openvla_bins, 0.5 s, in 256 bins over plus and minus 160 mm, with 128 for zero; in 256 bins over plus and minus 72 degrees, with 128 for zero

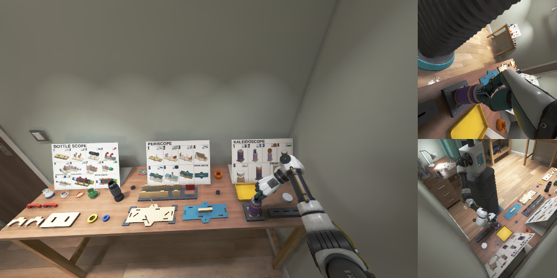R 260 295 712, -23 66 72, -84 24 -49, 0, tips 15 39 124, 23 53 126, 6 54 125, -10 43 56, -22 42 51. Base. Camera 1572, 0 -84 -54

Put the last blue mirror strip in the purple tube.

128 107 115 128 128 128 38 128 123 128 129 136 128 128 135 128 128 128 132 128 127 130 128 128 128
